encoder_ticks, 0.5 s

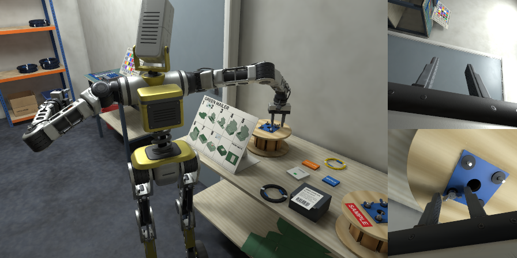R joints 70 134 -107 89 107 -59 -25, 6 -659 943, 1 0 -100, 46 89 0, 43. L joints -52 57 47 120 -26 20 4, 419 394 1129, 91 -41 0, 0 0 100, 50. Torso joints 479. Base. Camera -1119 223 1620, 84 -29 -46, -34 -94 -2
2847,3574,828,3058,3265,1372,1762,43,1454,2696,2584,3411,1752,2276,2099,50,479,0,0,2048

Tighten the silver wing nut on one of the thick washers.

2833,3571,827,3058,3277,1382,1871,0,1454,2696,2584,3411,1752,2275,2099,50,479,0,0,2048
